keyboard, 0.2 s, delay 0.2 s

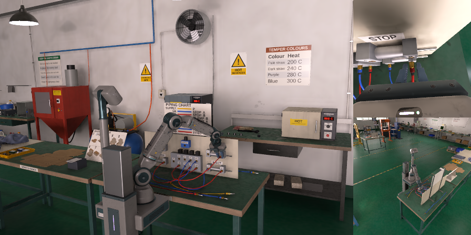R 301 623 2071, 25 87 43, 86 0 -50, 24. Base. Camera 1625, 0 16 99, 100 3 0

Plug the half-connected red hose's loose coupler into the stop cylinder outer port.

> a9 f2 s15 q1 x6
